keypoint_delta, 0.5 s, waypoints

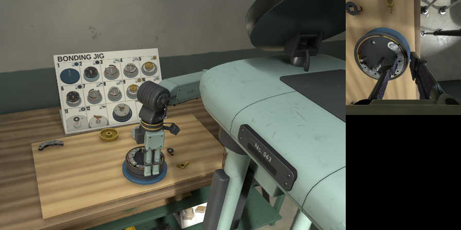R -19 651 755, 0 100 0, 33 0 -94, 32. Base. Camera 726, 4 52 85, 100 -8 0

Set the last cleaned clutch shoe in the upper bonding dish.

R499495502 B500500500
